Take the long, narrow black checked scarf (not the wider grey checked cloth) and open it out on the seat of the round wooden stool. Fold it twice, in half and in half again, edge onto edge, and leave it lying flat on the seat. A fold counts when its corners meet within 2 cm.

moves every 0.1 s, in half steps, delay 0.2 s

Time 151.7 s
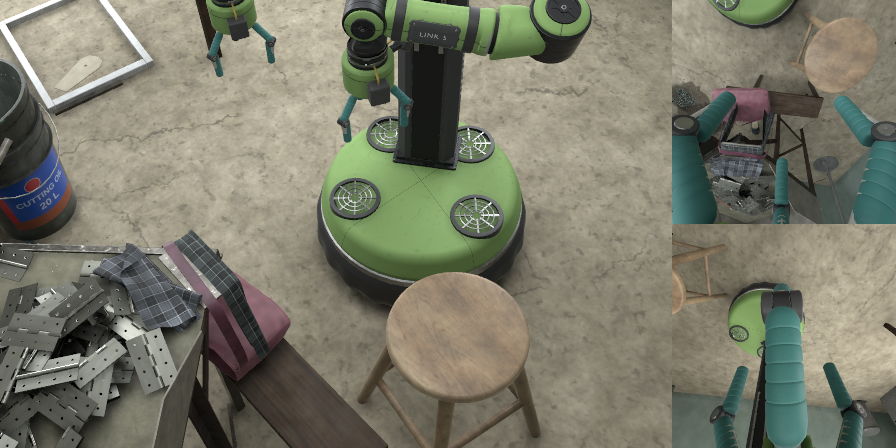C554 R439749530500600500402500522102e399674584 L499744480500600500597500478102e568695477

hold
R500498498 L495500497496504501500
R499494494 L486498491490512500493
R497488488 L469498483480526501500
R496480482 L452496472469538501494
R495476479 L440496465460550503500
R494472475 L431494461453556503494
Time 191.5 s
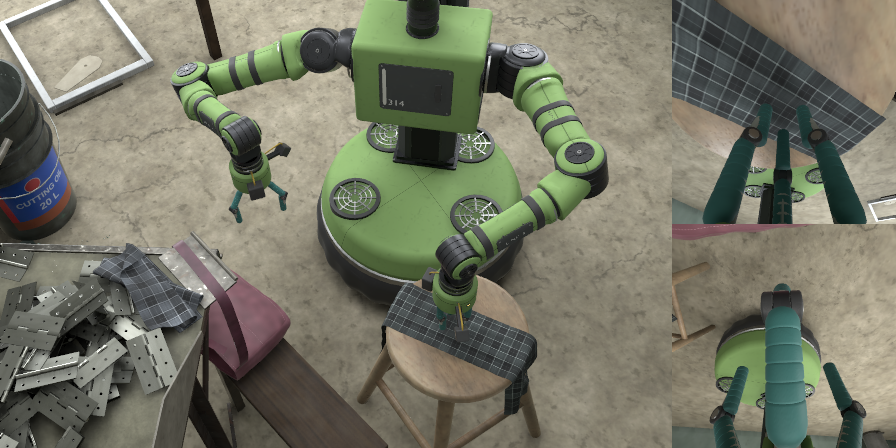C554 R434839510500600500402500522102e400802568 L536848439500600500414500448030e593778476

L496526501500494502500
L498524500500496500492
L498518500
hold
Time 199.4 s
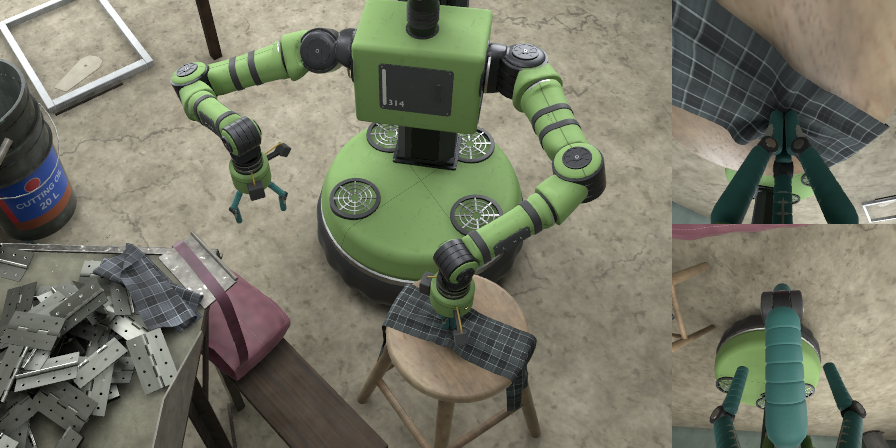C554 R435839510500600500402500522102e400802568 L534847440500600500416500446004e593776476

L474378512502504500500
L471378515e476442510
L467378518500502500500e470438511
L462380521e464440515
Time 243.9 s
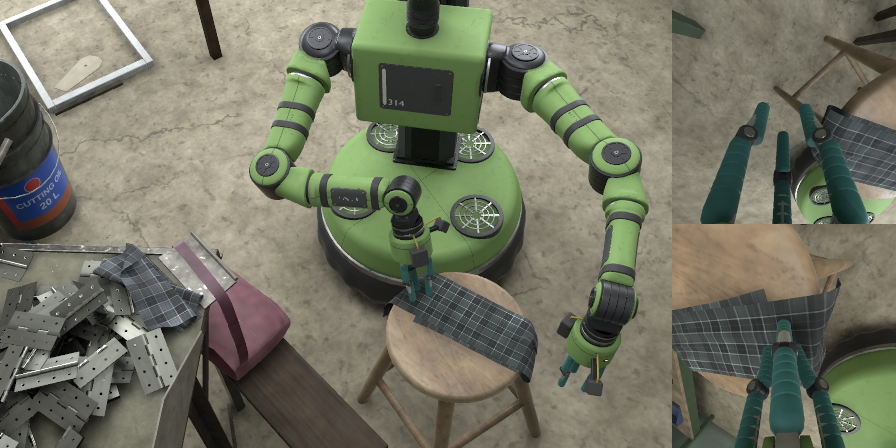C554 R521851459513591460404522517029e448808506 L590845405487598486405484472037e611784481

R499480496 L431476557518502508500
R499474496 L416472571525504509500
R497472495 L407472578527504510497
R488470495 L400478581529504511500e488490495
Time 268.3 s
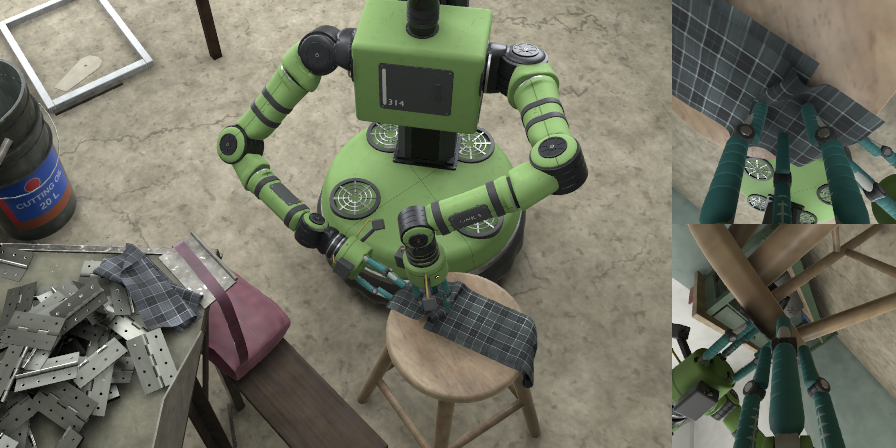C554 R510859465580521443483598512037e420834550 L528852454518598489413510452041e583773475

R500478498500504500500e515526521 L500508502
R497478497500498500500e509514510 L499508502
R501478496500492500500e496494493 L497506505
R501480496500490500500e491482481 L493506506
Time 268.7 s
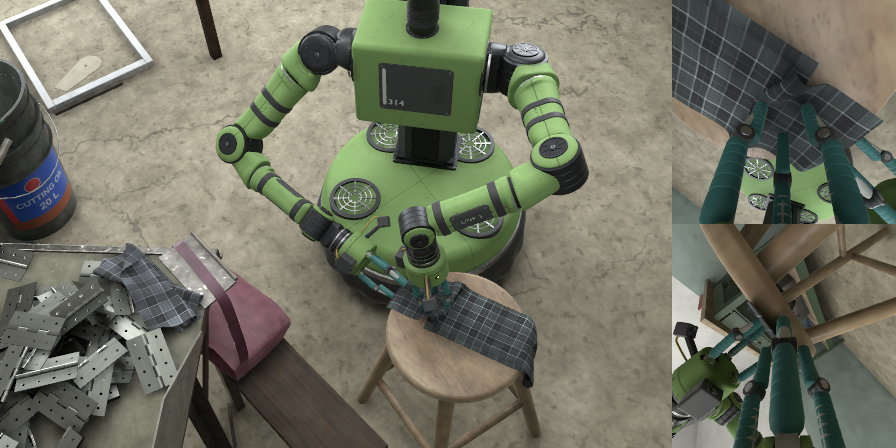C554 R511855465577521439484598513037e421836552 L528852454517598489413510452041e583773475

R501484496500490500500 L490506509
R501488498500492500500 L488506509
R502494500500494500500 L488506509
L492506508
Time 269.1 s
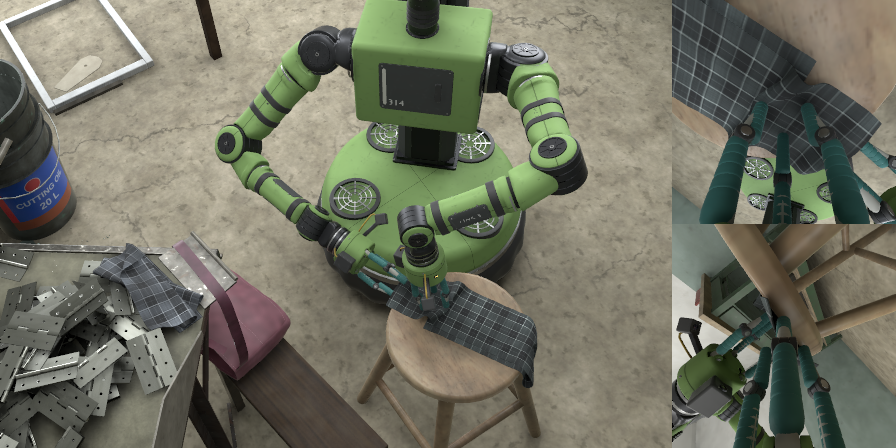C554 R511852464580521443483598512037e420834550 L527852454517598489413510452041e581773475

L493506506
hold
hold
hold
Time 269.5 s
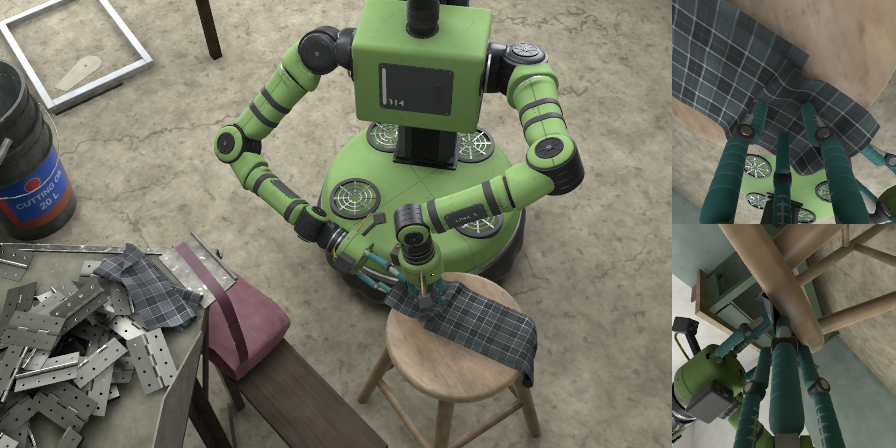C554 R511851464581521445483598512037e420834550 L526852455517598489413510452041e580773475

R501502498500500500493
R501504498500498500483
hold
R504504499500496500484
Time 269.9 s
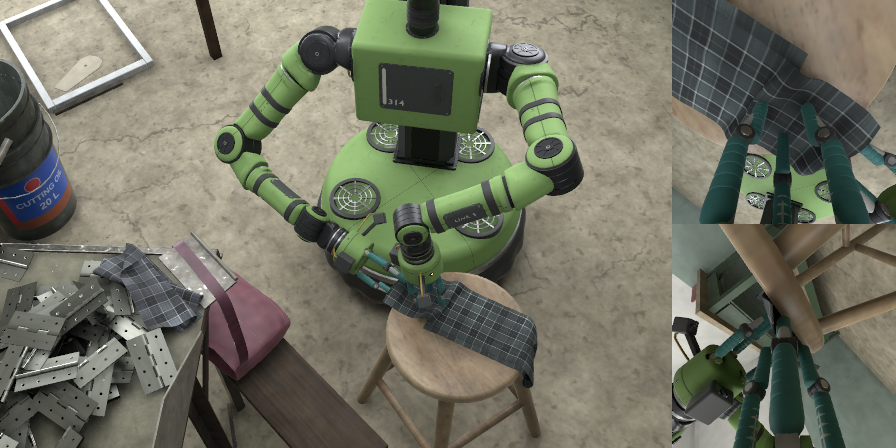C554 R511852464581521445483598512025e421834550 L526852455517598489413510452041e580773475

R501506498500498500500
R501508498500498500495
hold
R500504498
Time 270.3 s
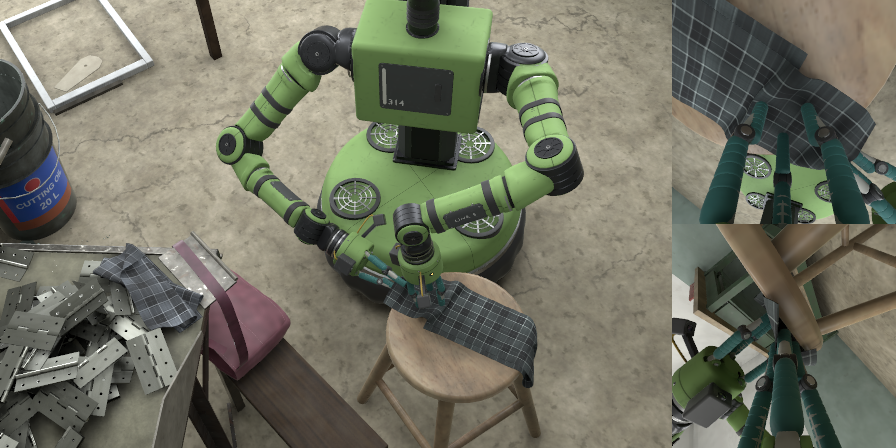C554 R511852464582521446483598511004e422835550 L526852456517598489413510452041e580773475

R500502498
hold
R500502500500498500490
hold
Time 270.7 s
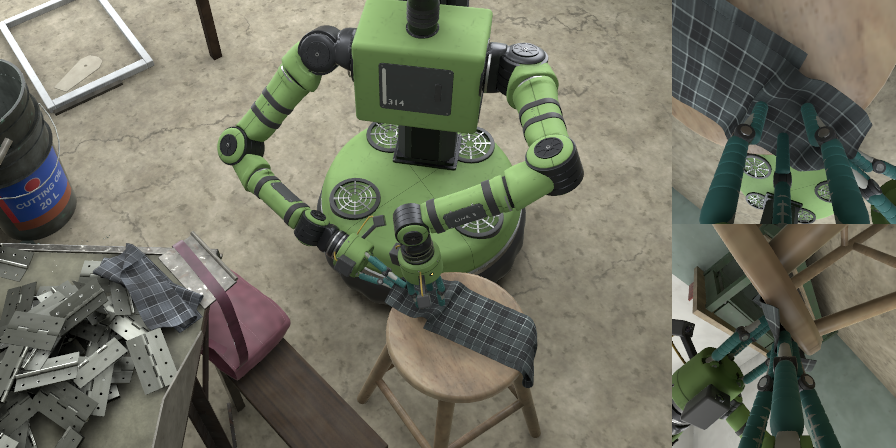C554 R511853464582521446483598511004e422836550 L526852456517598489413510452041e580773475

hold
hold
hold
hold
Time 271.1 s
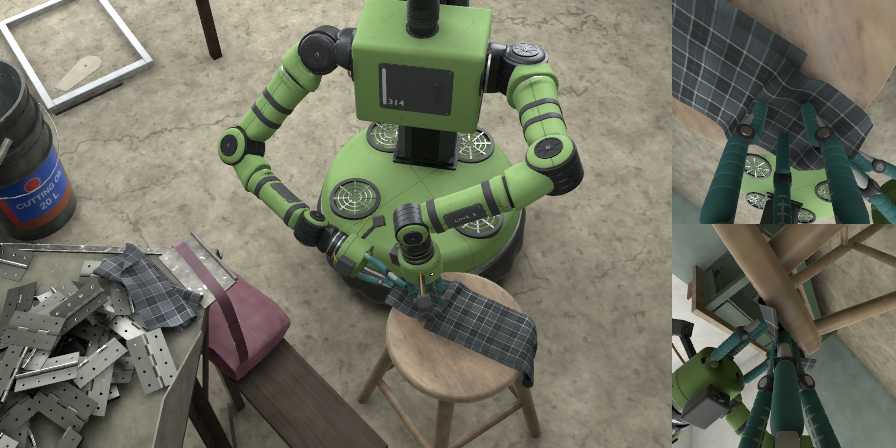C554 R511853464582521447482598511004e422836550 L526852456517598489413510452041e580773475

R498498500 L505498497503502505500
R494498501 L514490490506502509500
R491494504 L530480479510500516500
R487492507 L542474467513496521500
R487492507502498500500 L552480459514496523500
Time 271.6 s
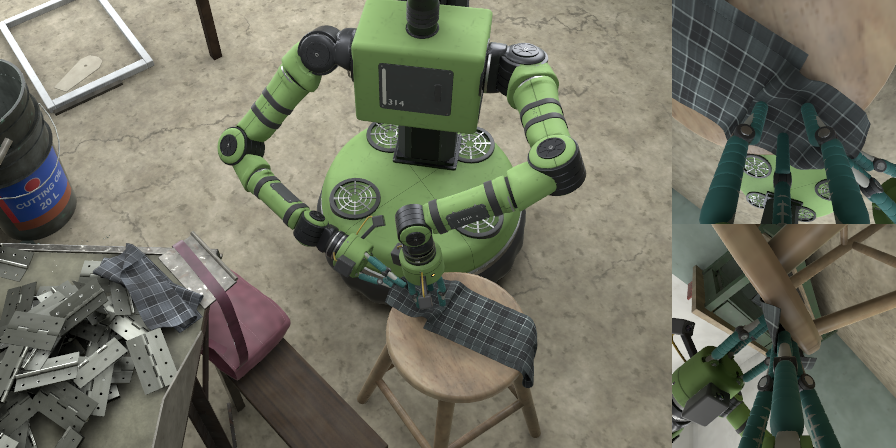C554 R511853464582521447482598511004e422835550 L527851455514599491412509453041e585773475

R487492507 L555492456513496520500
R491494506 L550504461510498514500
R493496506500498500500 L541508472e530506507
R497500503 L525510484e513502503
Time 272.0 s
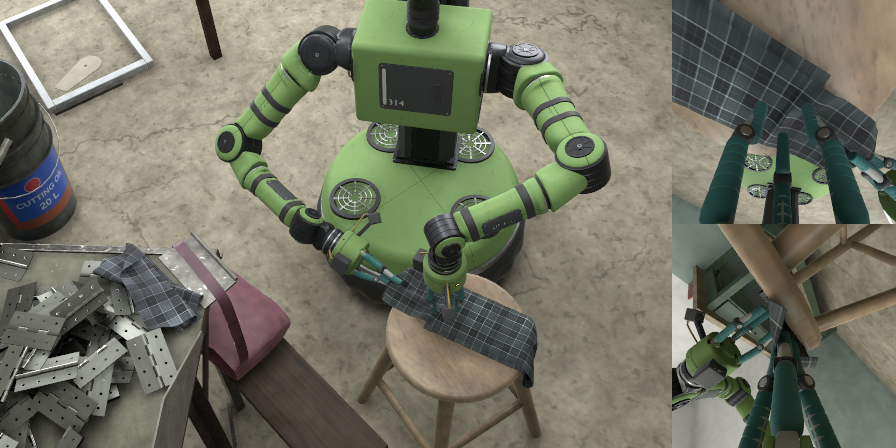C554 R508851465583521448482598512004e420834552 L535848448502600499412501452041e597775477

hold
hold
hold
L500500500
